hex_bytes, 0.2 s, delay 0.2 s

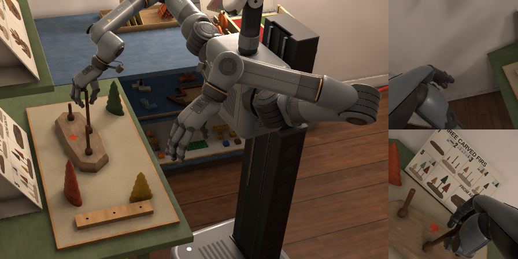R -320 1116 1650, -1 100 0, -90 -1 -43, 18, tips 16 30 123, 25 64 125, 6 64 124, -13 40 66. L 31 880 1131, 0 100 0, 72 0 69, 96, tips 17 13 122, 29 -106 123, 6 -107 125, -18 -107 121. Camera 1297, 3 59 80, 100 -5 0

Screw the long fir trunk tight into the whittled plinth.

80680080181081E833EB48008198007F37EC8018007F3800800800800801800800800800800000800800800800800800800800800800800800
